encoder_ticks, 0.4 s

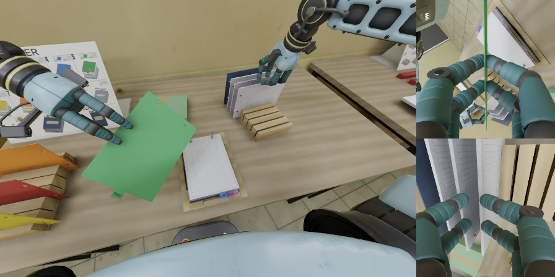R joints -37 126 44 96 -68 71 22, 541 -303 171, 31 5 -95, -94 -15 -32, 12, tips 18 -27 131, 19 1 127, -19 2 127, -19 -27 131. L joints -14 130 25 116 -5 74 66, 336 132 225, -30 -67 -68, 63 40 -67, 0, tips 18 5 130, 19 -6 131, -19 -5 130, -19 6 130. Torso joints 605. Base. Camera 126 -13 446, 58 -10 -80, -18 -98 0
1630,3487,2554,3140,1272,2857,2296,12,18,-27,131,19,1,127,-19,2,127,-19,-27,131,1884,3522,2335,3364,1995,2889,2798,0,18,5,130,19,-6,131,-19,-5,130,-19,6,130,605,0,0,2048

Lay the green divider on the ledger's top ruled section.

1631,3487,2554,3140,1271,2857,2296,12,18,-27,131,19,1,127,-19,1,126,-19,-27,131,1839,3464,2304,3444,2079,2745,2831,0,18,-17,116,19,28,106,-19,26,107,-19,-26,107,605,0,0,2048
